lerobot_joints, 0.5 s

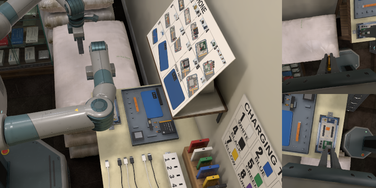R joints 88 2 -92 90 -92 98 -1, 542 74 40, -1 -18 -98, -100 1 0, 11. L joints 87 58 -72 127 98 -103 70, 470 292 141, 0 0 -100, 0 -100 0, 10. Torso joints 629. Base. Camera 474 -846 1219, 17 59 -79, 98 -21 5
{"right_j1.pos": 87.9, "right_j2.pos": 1.5, "right_j3.pos": -91.6, "right_j4.pos": 90.1, "right_j5.pos": -92.3, "right_j6.pos": 98.4, "right_j7.pos": -0.8, "right_grip.pos": 8, "left_j1.pos": 87.0, "left_j2.pos": 58.0, "left_j3.pos": -72.2, "left_j4.pos": 127.4, "left_j5.pos": 97.9, "left_j6.pos": -103.0, "left_j7.pos": 70.1, "left_grip.pos": 8, "t1.pos": 629.3, "forward.pos": 0.0, "left.pos": 0.0, "turn_left.pos": 0.0}

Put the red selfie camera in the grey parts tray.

{"right_j1.pos": 87.3, "right_j2.pos": 1.5, "right_j3.pos": -92.0, "right_j4.pos": 90.1, "right_j5.pos": -92.9, "right_j6.pos": 97.9, "right_j7.pos": -0.8, "right_grip.pos": 8, "left_j1.pos": 87.0, "left_j2.pos": 58.1, "left_j3.pos": -72.2, "left_j4.pos": 127.4, "left_j5.pos": 97.9, "left_j6.pos": -103.0, "left_j7.pos": 70.1, "left_grip.pos": 0, "t1.pos": 629.3, "forward.pos": 0.1, "left.pos": 0.0, "turn_left.pos": 0.0}
